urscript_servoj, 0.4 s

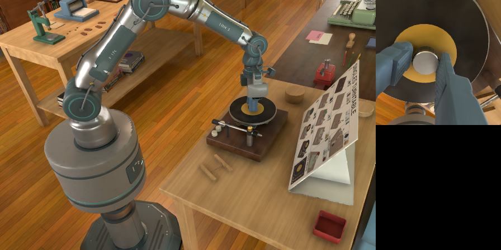R joints -23 38 90 -9 53 -165, 591 209 108, 3 -12 -99, 23 -97 12, 34. Torso joints 138. Base. Camera 662 -810 876, -24 73 -63, 97 23 -10
servoj([-0.4070, 0.6696, 1.5718, -0.1502, 0.9255, -2.8758])
rq_move(158)
set_torso([0.138])
set_base([0.000, 0.000, 0.0000])

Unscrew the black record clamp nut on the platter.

servoj([-0.3983, 0.6761, 1.5581, -0.1162, 0.9809, -2.4130])
rq_move(126)
set_base([0.000, 0.000, 0.0002])
